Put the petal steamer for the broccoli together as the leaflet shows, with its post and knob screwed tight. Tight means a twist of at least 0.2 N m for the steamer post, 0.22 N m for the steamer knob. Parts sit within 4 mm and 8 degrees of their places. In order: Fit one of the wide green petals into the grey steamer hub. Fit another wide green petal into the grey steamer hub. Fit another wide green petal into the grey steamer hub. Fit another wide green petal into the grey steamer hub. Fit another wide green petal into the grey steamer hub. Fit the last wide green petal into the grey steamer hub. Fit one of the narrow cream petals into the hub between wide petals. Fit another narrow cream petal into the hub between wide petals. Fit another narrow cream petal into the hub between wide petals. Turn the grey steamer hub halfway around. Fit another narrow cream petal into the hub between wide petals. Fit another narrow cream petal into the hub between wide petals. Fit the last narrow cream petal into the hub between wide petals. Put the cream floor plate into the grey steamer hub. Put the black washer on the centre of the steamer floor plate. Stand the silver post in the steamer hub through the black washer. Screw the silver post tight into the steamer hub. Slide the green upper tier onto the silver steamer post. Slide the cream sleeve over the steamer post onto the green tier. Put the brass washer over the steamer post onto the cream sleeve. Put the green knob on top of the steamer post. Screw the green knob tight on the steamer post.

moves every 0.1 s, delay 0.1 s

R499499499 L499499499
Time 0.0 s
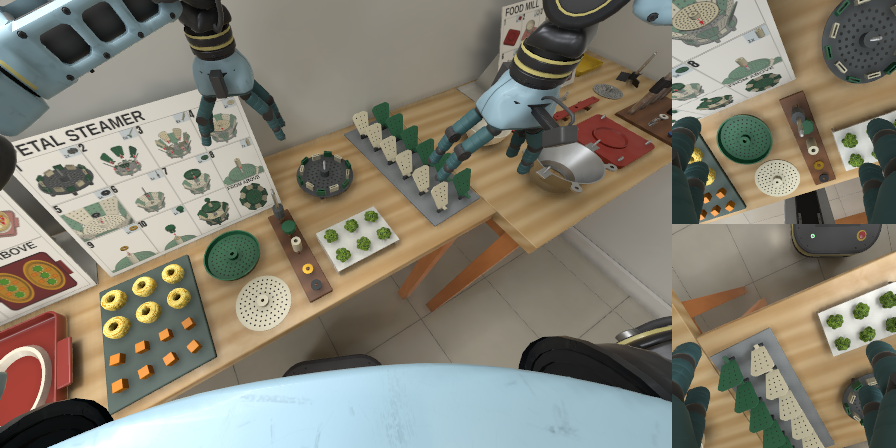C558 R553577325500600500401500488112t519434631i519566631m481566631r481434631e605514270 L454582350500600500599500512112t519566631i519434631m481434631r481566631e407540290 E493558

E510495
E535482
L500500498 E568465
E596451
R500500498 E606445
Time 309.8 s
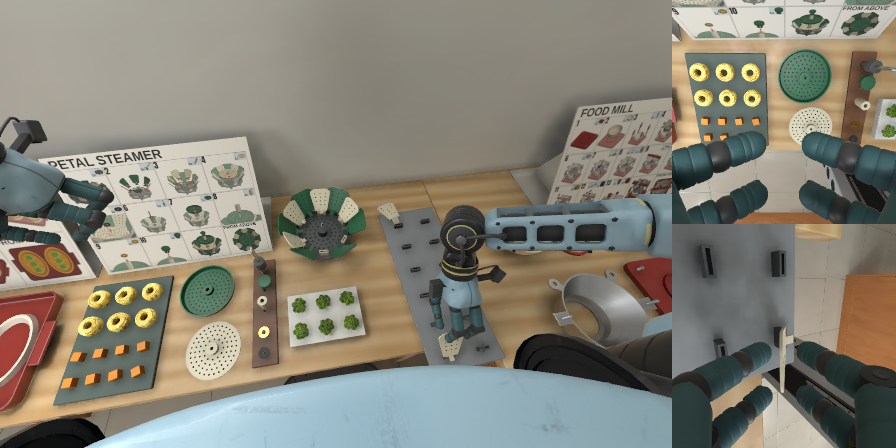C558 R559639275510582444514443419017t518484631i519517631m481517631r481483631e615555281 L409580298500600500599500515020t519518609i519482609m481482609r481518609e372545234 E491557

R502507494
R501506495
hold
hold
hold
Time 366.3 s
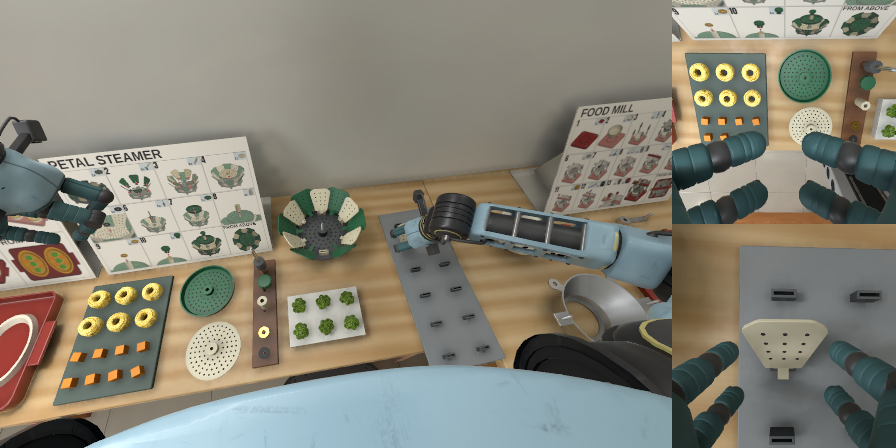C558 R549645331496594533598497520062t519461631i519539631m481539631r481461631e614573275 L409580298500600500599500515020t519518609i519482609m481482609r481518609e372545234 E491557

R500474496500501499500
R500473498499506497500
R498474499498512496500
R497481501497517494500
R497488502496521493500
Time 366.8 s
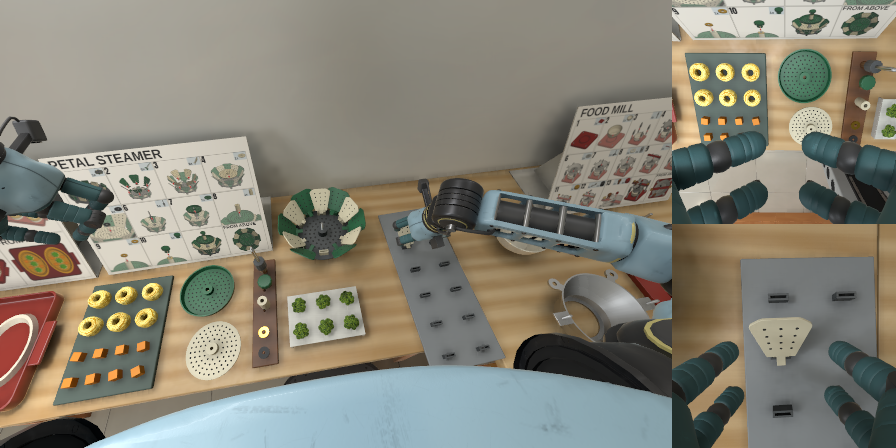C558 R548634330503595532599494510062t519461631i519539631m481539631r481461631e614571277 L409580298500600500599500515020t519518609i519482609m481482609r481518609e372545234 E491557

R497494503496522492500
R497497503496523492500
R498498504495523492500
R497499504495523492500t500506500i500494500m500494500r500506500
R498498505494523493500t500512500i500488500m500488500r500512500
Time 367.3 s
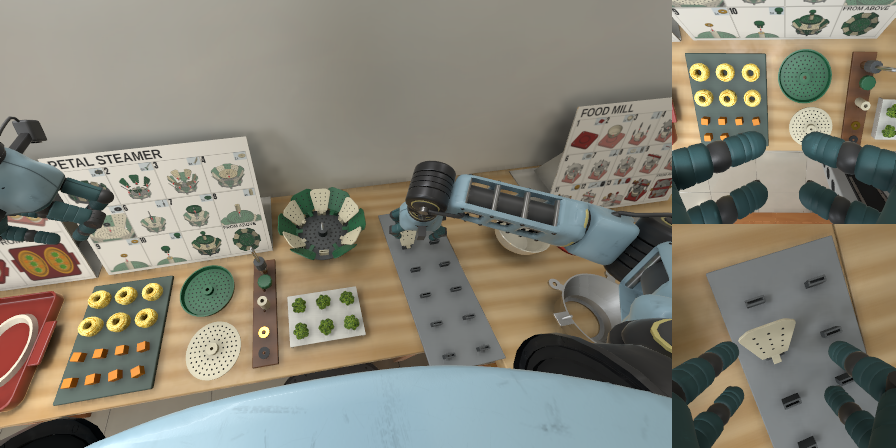C558 R548633331520595523597484482062t519461631i519539631m481539631r481461631e607576284 L409580298500600500599500515020t519518609i519482609m481482609r481518609e372545234 E491557

R498498505494523493500m500488500r500512500
R498498506494523494500t500512500i500488500m500488500r500512500e477500521
R498499506493523494500t500513500i500487500m500488500r500512500e479492523
R499499507493523495500t500504500i500496500m500497500r500503500e480486523
R499500507493523495500t500502499i500496499m500497499r500503499e481485522
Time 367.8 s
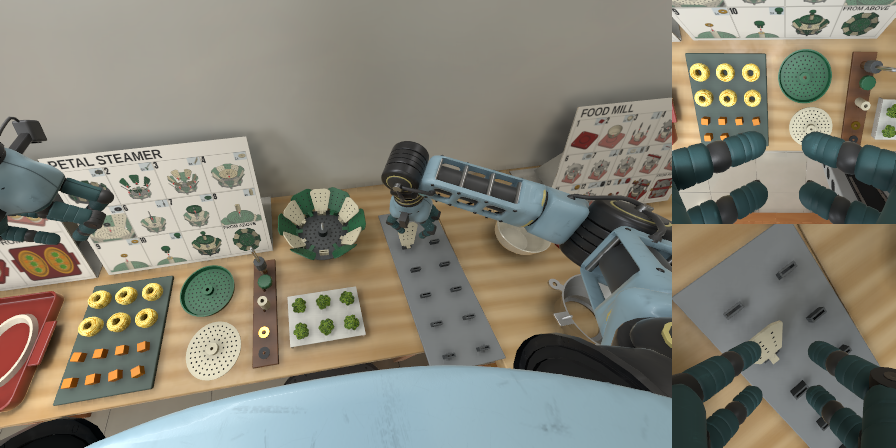C558 R547633334533594505585473454028t519479632i519523632m481523631r481477631e597578293 L409580298500600500599500515020t519518609i519482609m481482609r481518609e372545234 E491557

R500500507493523496500t500504500i500495500m500495500r500505500e482484520
R501500507492523497500t500505500m500495500r500505500e483483519
R501499508492523497500e483483517
R500499508492523498500t500502499i500497499e482483516
R500500508492523498500i500499500m500498500r500502500e482483515
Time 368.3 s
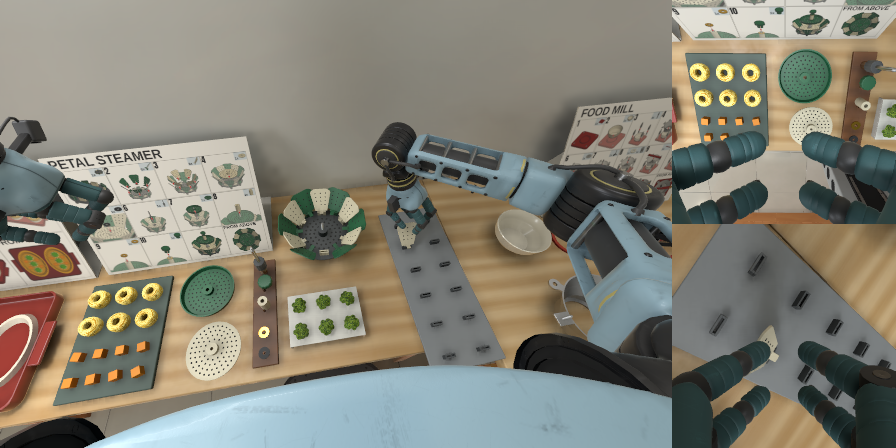C558 R547633336536592483564462433018t519483631i519517631m481518631r481482631e590572301 L409580298500600500599500515020t519518609i519482609m481482609r481518609e372545234 E491557

R500500508492523499500e483487513
R500500508492523500500e482489512
R500499509492523500500t500500501e482493510
R500499509492523500500
R501500508492522501500
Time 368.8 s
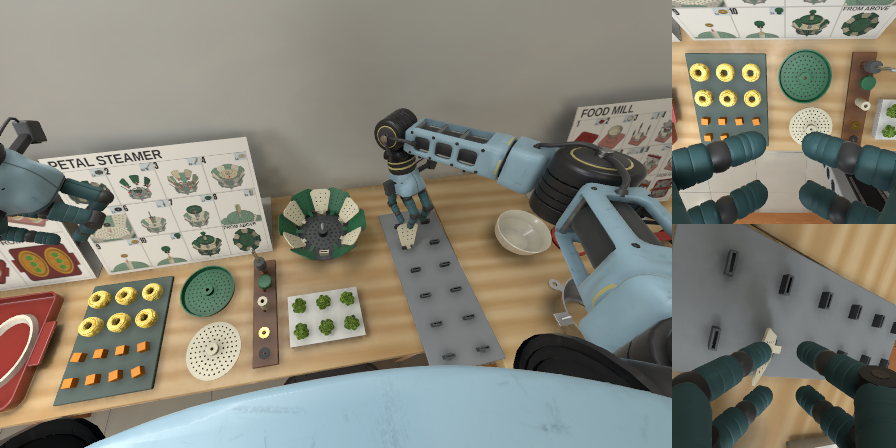C558 R547633339528588461539452422017t519484631i519517631m481517631r481483631e583567306 L409580298500600500599500515020t519518609i519482609m481482609r481518609e373545233 E491557

R501500507492523502500
R501503507492522502500
R501508506494517502500
R501513505496511501500
R501511502
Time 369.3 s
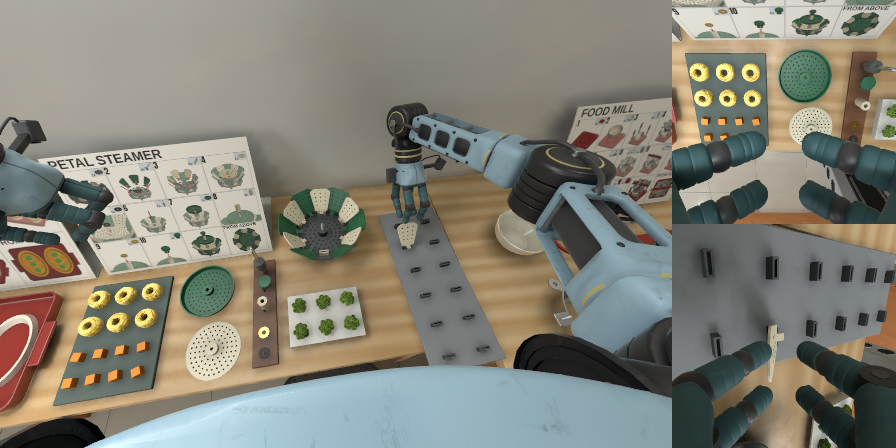C558 R547635343512582444516443419017t519484631i519517631m481516631r481483631e575569308 L409580298500600500599500515020t519518609i519482609m481482609r481518609e372545233 E491557

hold
R501502499
hold
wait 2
R501502499
R501503498
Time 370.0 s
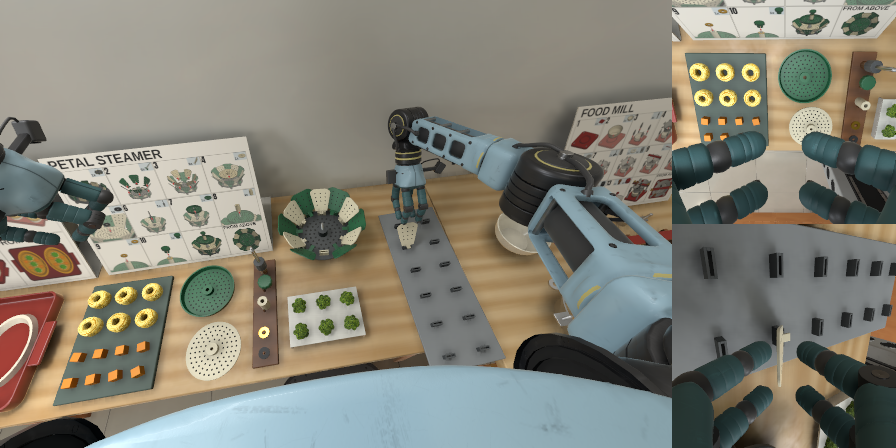C558 R547637343511582444515443419017t519484631i519517631m481516631r481483631e574570308 L409580298500600500599500515020t519518609i519482609m481482609r481518609e372545233 E491557

R502506496
R502508495
R503509493
R502509492
R502508493
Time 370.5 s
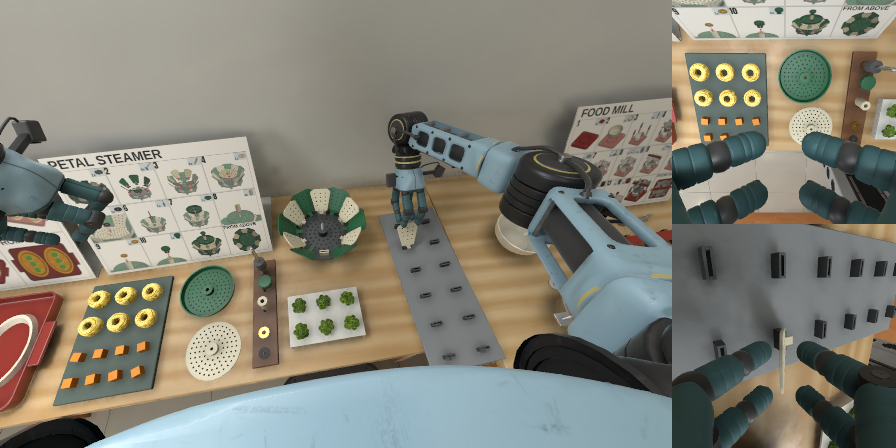C558 R547639342511582444515443419017t519484631i519517631m481516631r481483631e575571307 L409580298500600500599500515020t519518609i519482609m481482609r481518609e372545233 E491557

R501507494
hold
hold
hold
hold
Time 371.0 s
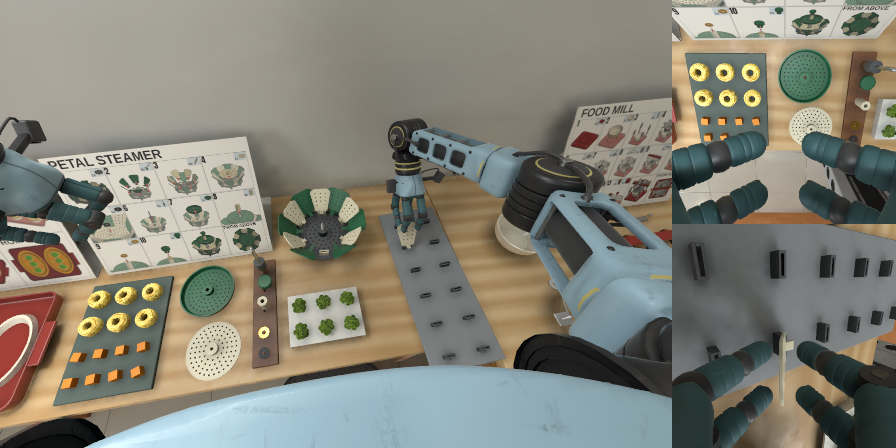C558 R547642340511582444515443419017t519484631i519517631m481516631r481483631e576572307 L409580298500600500599500515020t519518609i519482609m481482609r481518609e372545233 E491557

Rt500506500i500494500m500495500r500505500
hold
Rt500506500i500494500r500505500
Rt500506499i500494499m500495500r500505500
Rt500506500i500494500m500495500r500505500
Rt500505500i500494500m500495500r500505500
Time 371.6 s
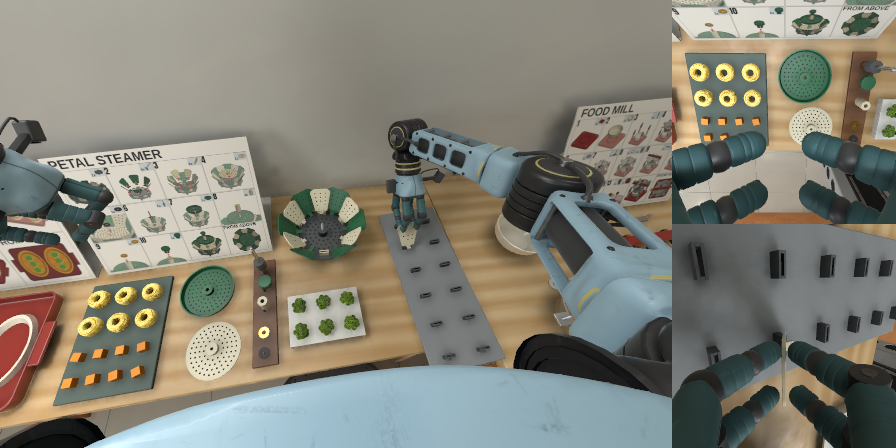C558 R547642340511582444515443419002t519492631i519510631m481511631r481489631e576572307 L409580298500600500599500515020t519518609i519482609m481482609r481518609e372545233 E491557

Rt499500500i500499500m500495500r500505500
Rt500503499i500497499m500499500r500501500
Rt500506497i500492496m500494497r500506497
R501498499t500508497i500490495m500492496r500508496
R501496499
R501492499r500507497
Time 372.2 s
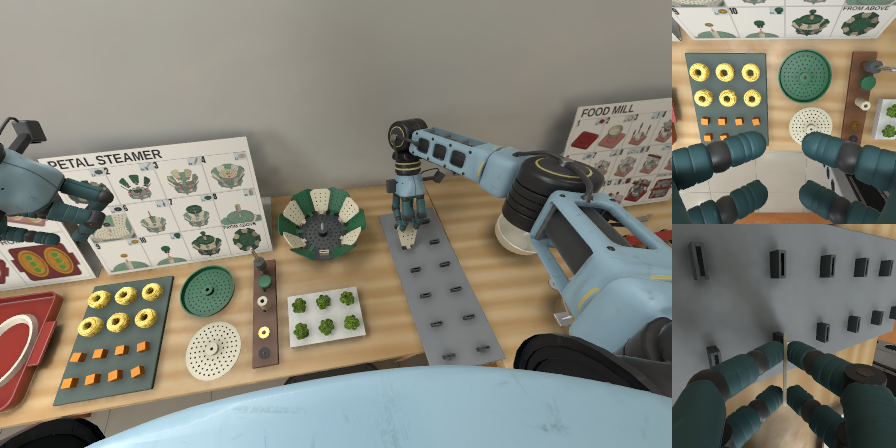C558 R547642340511582444515443419000t519494631i519508632m481508631r481493631e576572307 L409580298500600500599500515020t519518609i519482609m481482609r481518609e372545233 E491557

R500489498t500506497
R500488498
R501488498
R501489498
R501491499
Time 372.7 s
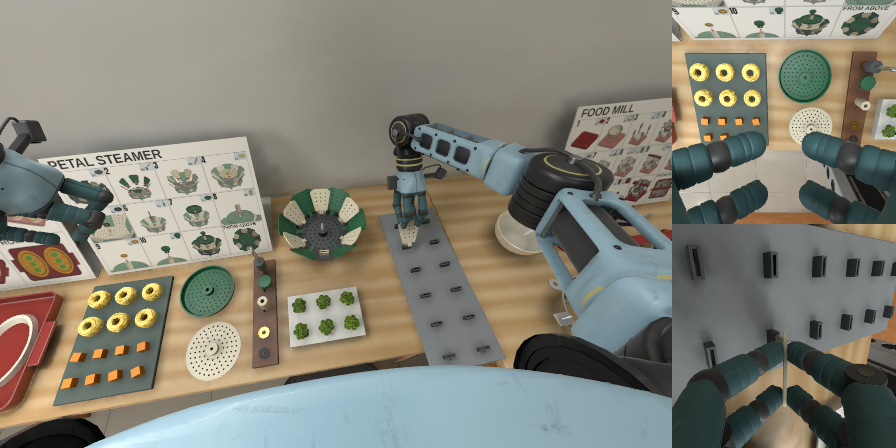C558 R547638340511582444515443419000t519494631i519508631m481508631r481493631e578570307 L409580298500600500599500515020t519518609i519482609m481482609r481518609e372545233 E491557

R501494499
hold
hold
hold
R501493498
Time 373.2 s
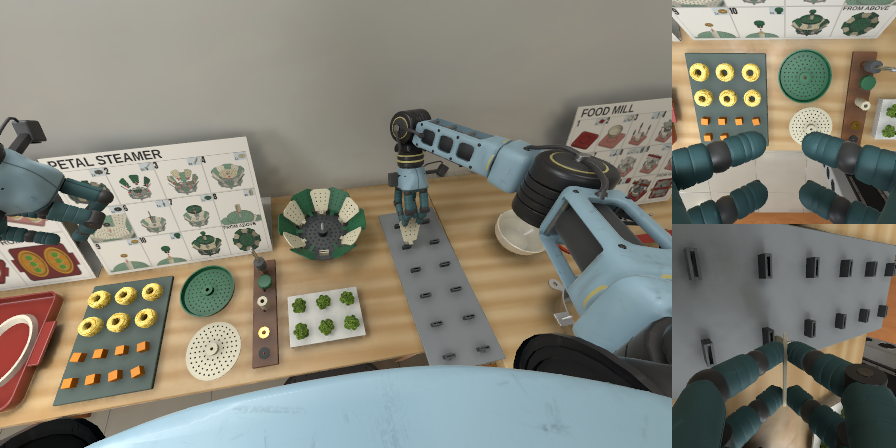C558 R547636340511582444515443419000t519494631i519508631m481508631r481493631e578569307 L409580298500600500599500515020t519518609i519482609m481482609r481518609e372545233 E491557

R501486499
R502476499e507485502
R501468499500499501500e507477504
R498462498500493500500e503470506
R494461497500486500500e498467506
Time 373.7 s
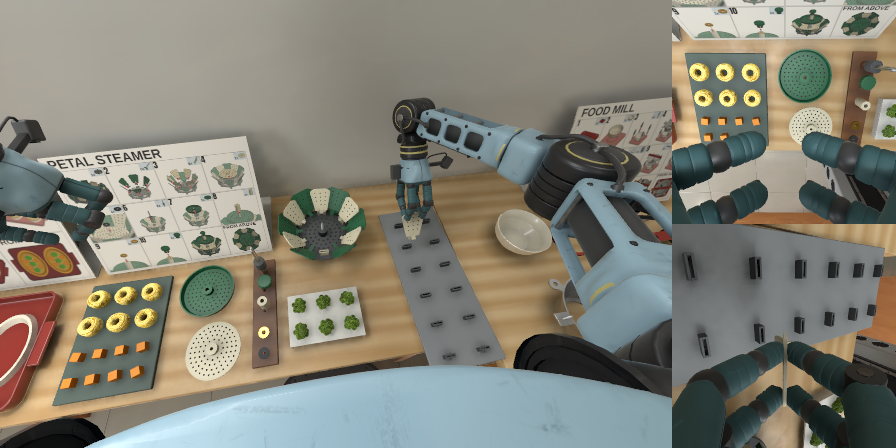C558 R548628340511582444516443419000t519494631i519508631m481508631r481493631e581565307 L409579298500600500599500515020t519518609i519482609m481482609r481518609e372545233 E491557

R488468495500480500500e490468508
R484476494500477500500e484471509
R482486493499475500500e480476508
R482491493499475500500e479480507
R481495492500475500500e479483506
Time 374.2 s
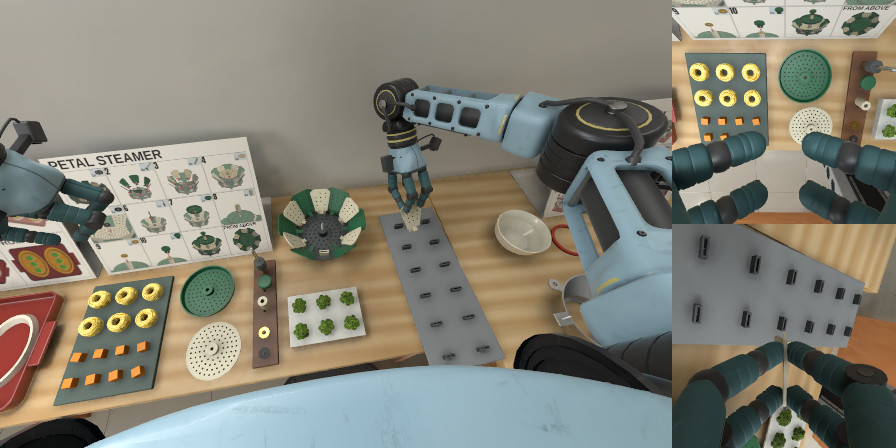C558 R542617338528582451541443428000t519494631i519508631m481508631r481493631e576552310 L409580298500600500599500515020t519518609i519482609m481482609r481518609e372545233 E491557

R480497491500475501500e480487505 Le501498501
R480498491500475501500
R480499491500475501500
R480500491500476500500
R481501491500476500500e478489503
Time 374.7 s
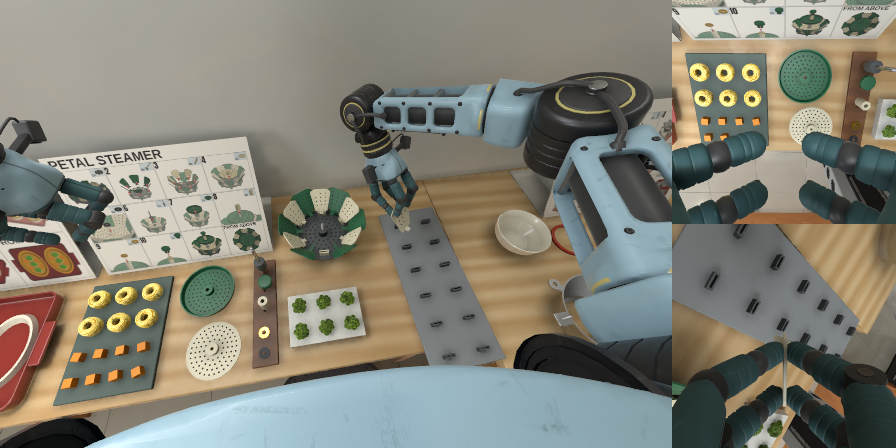C558 R534617336542583462562444445000t519494631i519508631m481508631r481493631e571548312 L409580298500600500599500515020t519518609i519482609m481482609r481518609e373545233 E491557

R482501491500475500500
R482500491500475501500
R482499491500475501500
R482499490500475501500
R483500489500475500500
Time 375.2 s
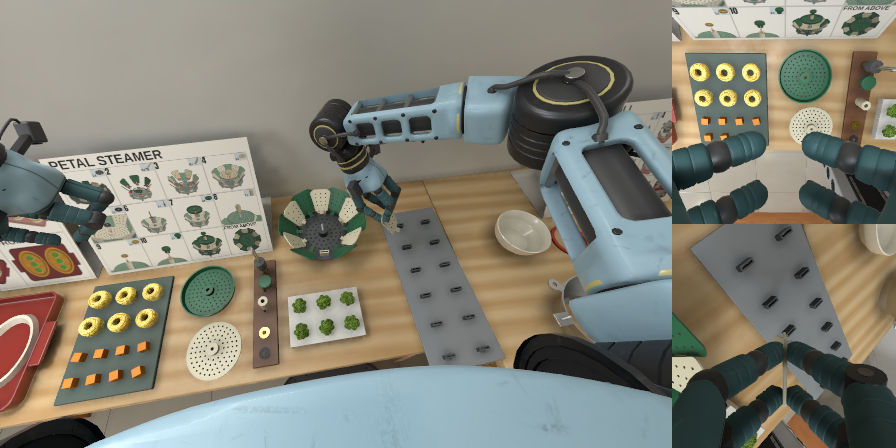C558 R527617333552583479577444469000t519494631i519508631m481508631r481493631e563545313 L409580298500600500599500515020t519518609i519482609m481482609r481518609e373545233 E491557

R483500489500475500500
R484500488500476500500
R484499488500476501500
R486499488500476501500
R486498489500475501500
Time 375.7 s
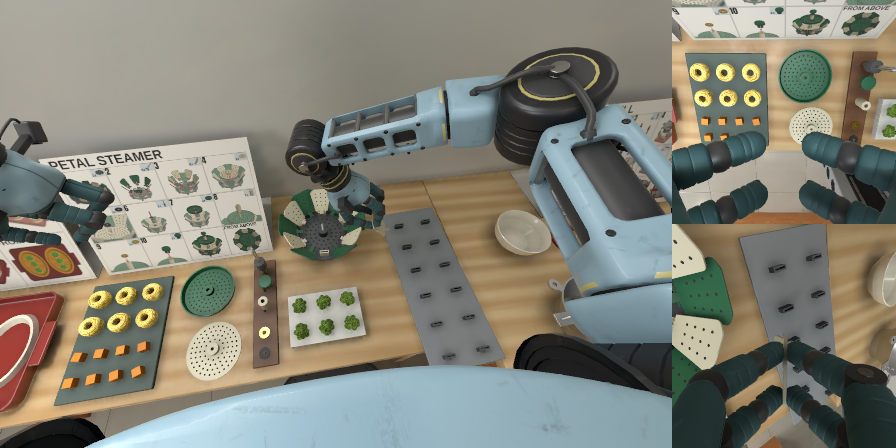C558 R520617329556583498583444498000t519494631i519508631m481508631r481493631e558543313 L409580298500600500599500515020t519518609i519482609m481482609r481518609e373545233 E491557

R486498490500475500500
R486499490500475500500
R486500489500475500500
R487500488500475500500
R487500488500475500500
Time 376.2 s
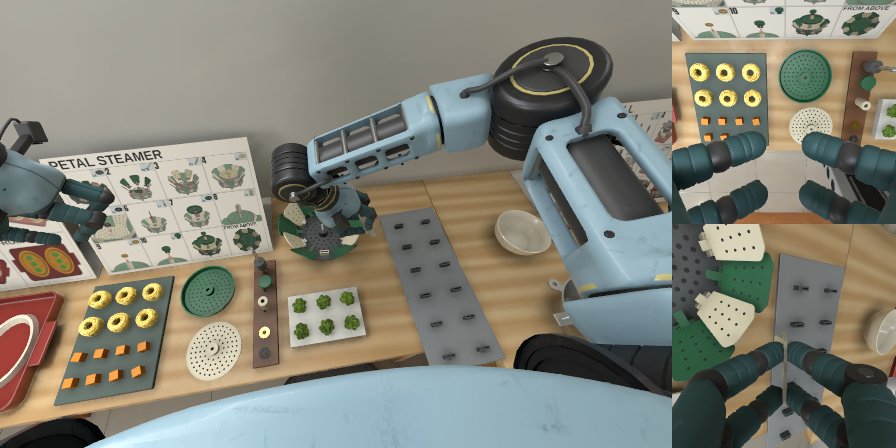C558 R513617326553583518578444527000t519494631i519508631m481508631r481493631e555541313 L409580298500600500599500515020t519518609i519482609m481482609r481518609e373545233 E491557

R487500489500475500500t500505498m499492496r499507496
R488500490500476500500
R489499490499476500500
R490499490499475500500
R489499490500475500500
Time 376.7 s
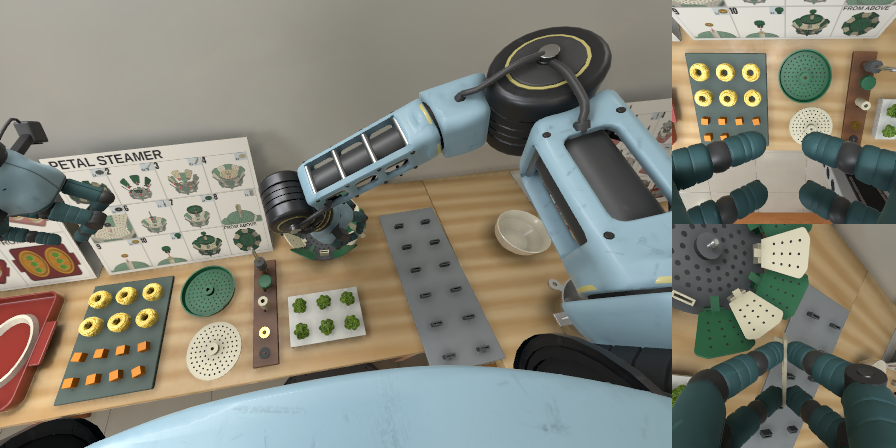C558 R508617322544583535564444552000t519494631i519508631m481507630r481493630e552538312 L409580298500600500599500515020t519518609i519482609m481482609r481518609e373545233 E491557

R490500491500475500500
R490500492500475500500
R490500493500475500500
R490500493500475501500
R491500493500475501500
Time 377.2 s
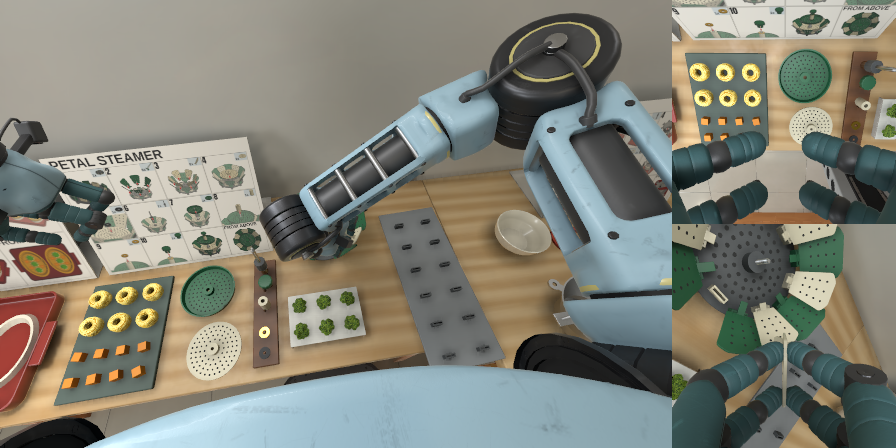C558 R502617319527583549539444573000t519494631i519508631m481507630r481493630e552535312 L409580298500600500599500515020t519518609i519482609m481482609r481518609e373545234 E491557

R492500493500475500500
R492499494500475500500
R491498495500476500500
R490498495500476500500
R490501495500476500500
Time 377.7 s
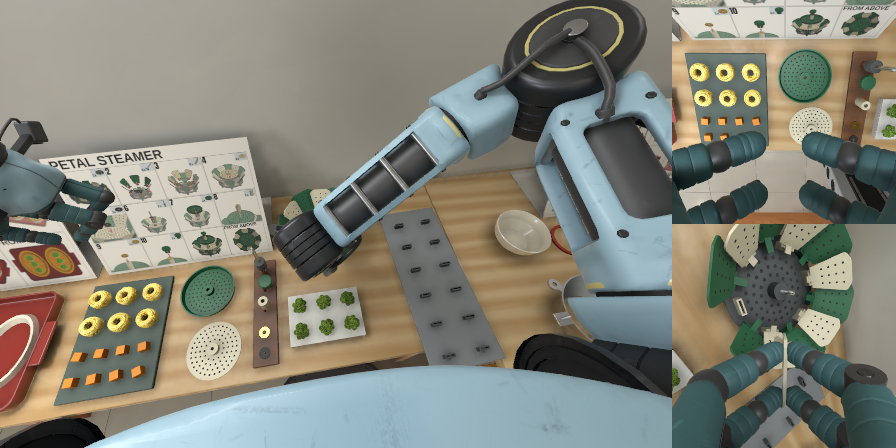C558 R498617318511583555514444581000t519494631i519508631m481507630r481493630e553533311 L409580298500600500599500515020t519518609i519482609m481482609r481518609e373545234 E491557

R490510497500479500500
R490520498500483500500
R494530499499489500500
R498534500
R501532500
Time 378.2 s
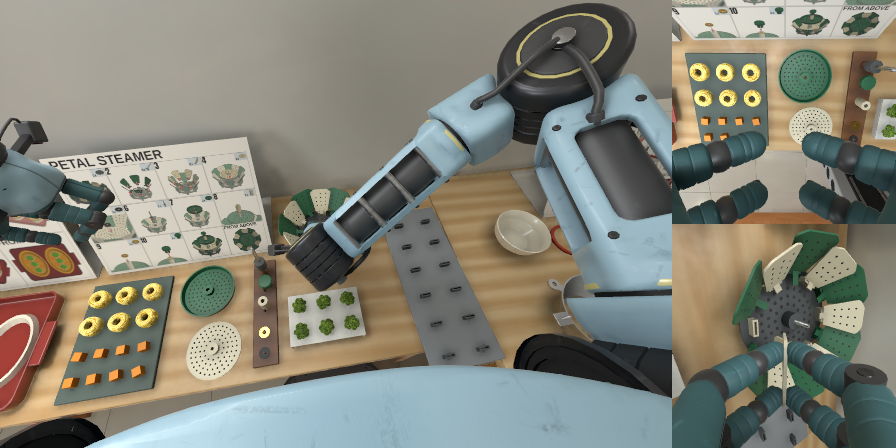C558 R493625317497583556493444582000t519494631i519508631m481507630r481493630e553536312 L409580298500600500599500515020t519518609i519482609m481482609r481518609e373545234 E491557

R501525499
R501515498
R501507498
hold
hold
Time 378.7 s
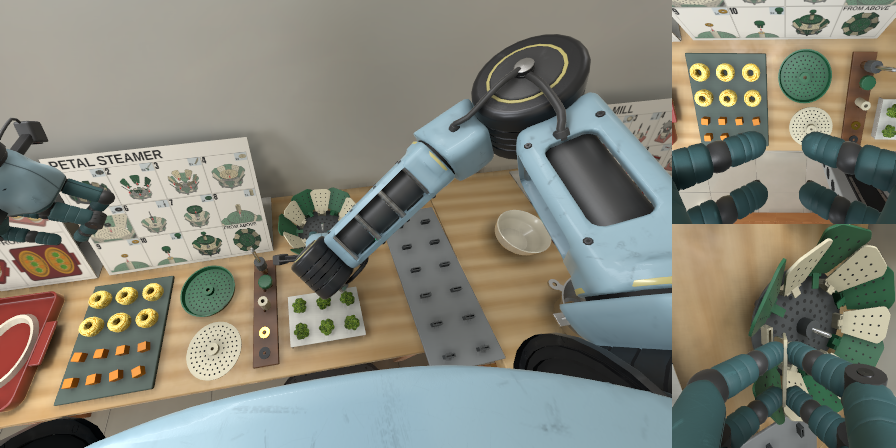C558 R493632317496583556493444583000t519494631i519508631m481507630r481493630e551540312 L409580298500600500599500515020t519518609i519482609m481482609r481518609e373545233 E491557

hold
R501502498
R500503497
R499505497
R499505497501500500500
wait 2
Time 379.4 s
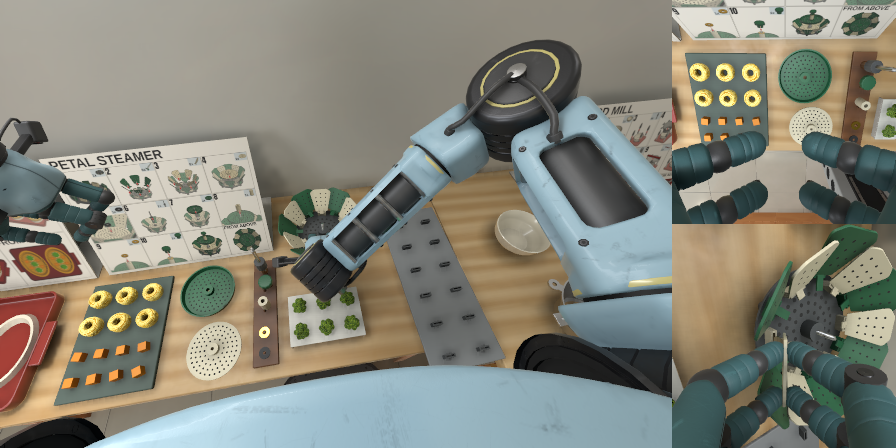C558 R493634316496583556493444582000t519494631i519508631m481507630r481493630e549542312 L409580298500600500599500515020t519518609i519482609m481482609r481518609e373545234 E491557

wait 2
R501500500
hold
R500501501i499490496m499493497r499507497
hold
R501502500
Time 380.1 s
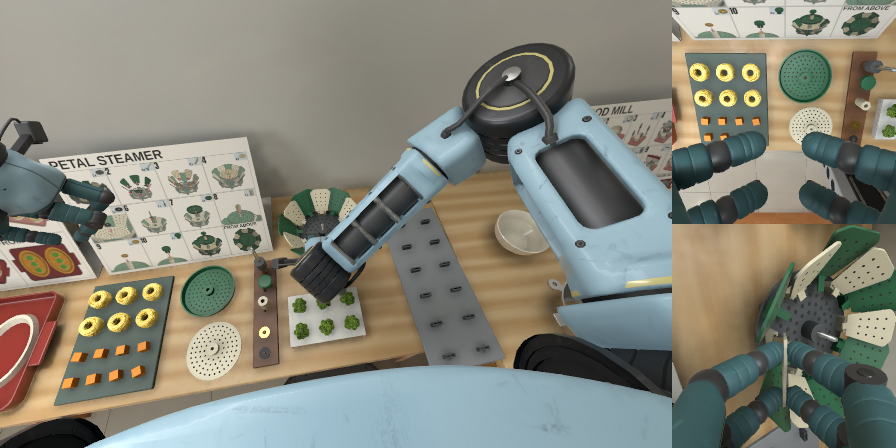C558 R493634317496583556493443582000t519494631i519508631m481507630r481493630e549542312 L409580298500600500599500515020t519518609i519482609m481482609r481518609e373545234 E491557

R501502500
R501503500
hold
hold
hold
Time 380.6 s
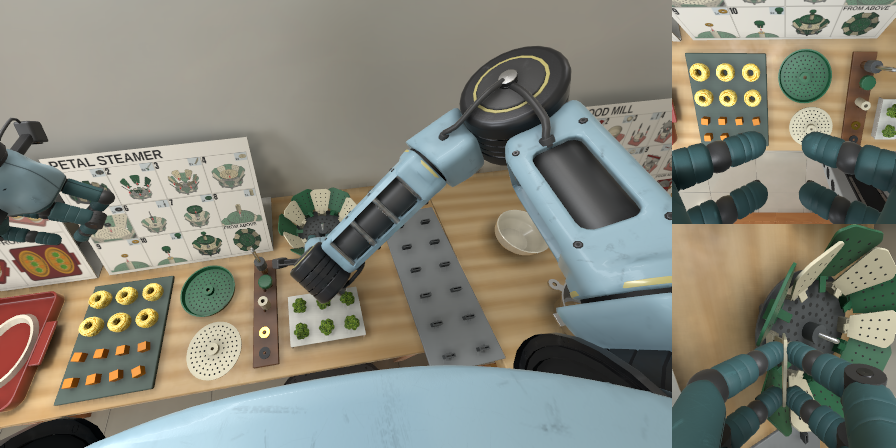C558 R493635317496583556493444582000t519494631i519508631m481507630r481493630e549543312 L409580298500600500599500515020t519518609i519482609m481482609r481518609e373545234 E491557

R501502499
R501503499
R501503499
Rt500504498i499493497m499495498r499505498
R501500500t500501499i500498499m500498499r500502499
Rt500499500i500501500m500501500r500499500
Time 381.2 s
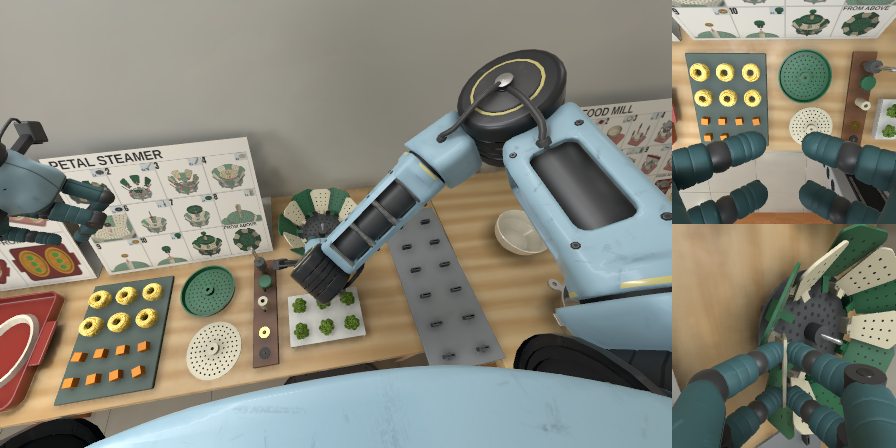C558 R493636317496582556493443582000t519494631i519508631m481507630r481493630e549543312 L409580298500600500599500515020t519518609i519482609m481482609r481518609e373545234 E491557

R501498500t500497500i500503500m500503500r500497500
R501496498t500499500i500501500m500501500r500499500
R500495497t500497500i500503500m500502500r500497500
R501495497t500494500i500504500m500504500r500496500
R501497497
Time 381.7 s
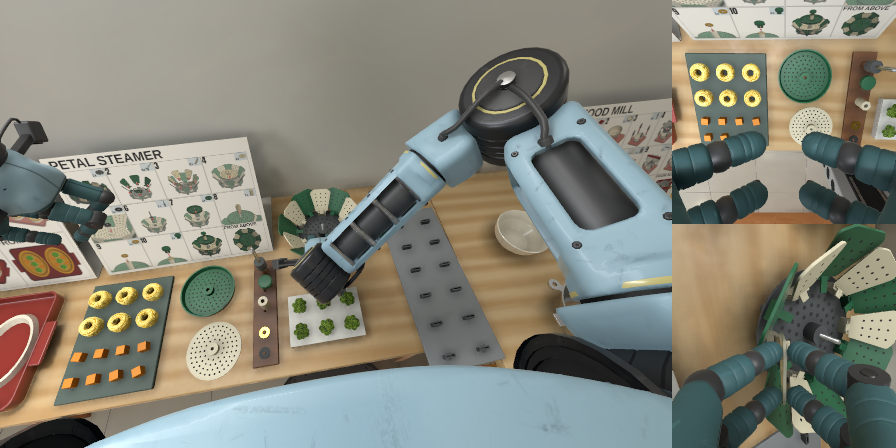C558 R492635317496583556493444582003t519491631i519510631m481510631r481490630e549543312 L409580298500600500599500515020t519518609i519482609m481482609r481518609e373545233 E491557

Rt500495500
Rm500502500r500498500
Rt500497500
Rr500499501
Rt500497501
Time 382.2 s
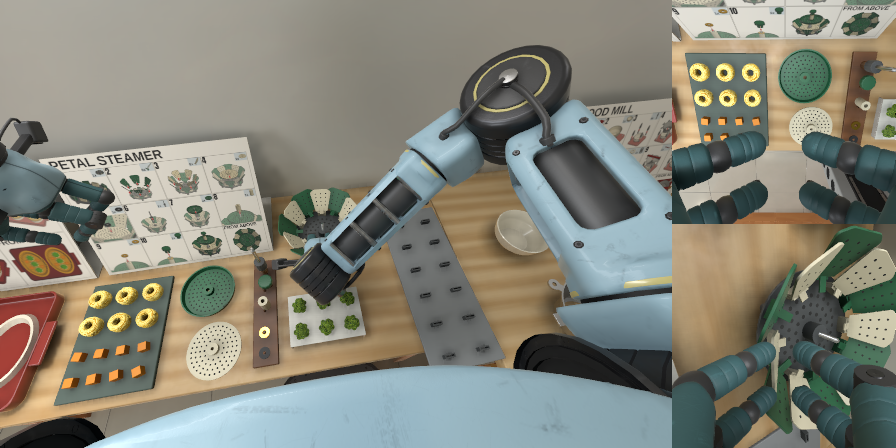C558 R492634316496582556493443582012t519487630i519514631m481514631r481486631e549542312 L409580298500600500599500515020t519518609i519482609m481482609r481518609e373545234 E491557

Lt500502503i500498503m500498503r500502503
Lt500512513i500489513m500489513r500512513
Rt500497501 Lt500527521i500471521m500471521r500529521
Lt500538519i500459519m500459519r500541519
Lt500536510i500463511m500463511r500537511
